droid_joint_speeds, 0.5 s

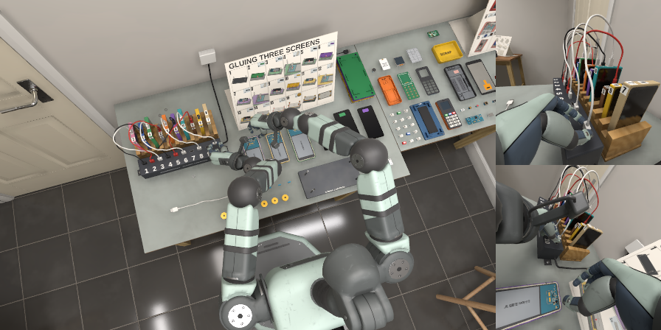R joints 121 1 22 77 -9 -20 -28, 597 -2 118, -12 13 -98, 74 67 -1, 11, tips 12 23 104, 13 56 105, 5 36 62, -8 34 55. L joints 109 -16 29 83 77 13 120, 606 155 89, 81 4 -58, 5 -100 0, 5, tips 12 -25 105, 13 -48 105, 6 -38 53, -8 -36 48. Torso joints 697. Base. Camera 199 172 1253, 25 -9 -96, -28 -96 2

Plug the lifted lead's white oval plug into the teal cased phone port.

[0.00, 0.00, 0.00, 0.00, 0.00, 0.00, 0.00, 0.87, 0.000, 0.000, 0.000, 0.000, 0.000, 0.000, 0.000, 0.000, 0.000, 0.000, 0.000, 0.000, -0.01, 0.00, 0.00, 0.00, 0.00, 0.00, 0.00, 1.00, 0.001, -0.002, -0.002, 0.001, 0.002, -0.003, 0.000, 0.000, -0.002, -0.002, 0.000, -0.002, 0.000, 0.000, 0.000, 0.000]
